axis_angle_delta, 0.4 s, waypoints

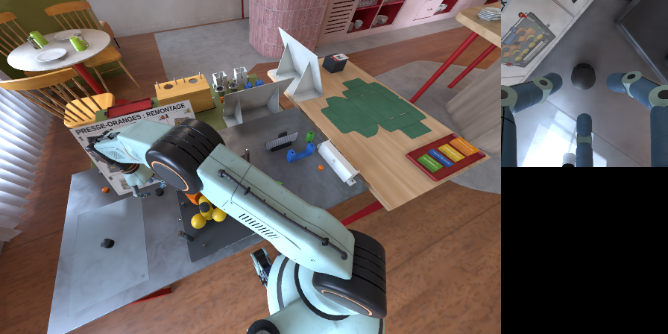R 468 438 866, 0 -1 -100, -96 -26 0, 52, tips 0 -34 147, 29 17 147, -29 16 146. Base. Camera 38 184 1489, 49 -21 -85, -38 -92 0

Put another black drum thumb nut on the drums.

position: 0.0 0.2 -5.0; rotation: 0.60 -0.66 -0.46 0.2; gripper: 5.2; index: 0.0 0.0 0.0; middle: 0.0 0.0 0.0
base: 0.0 0.0 0.0
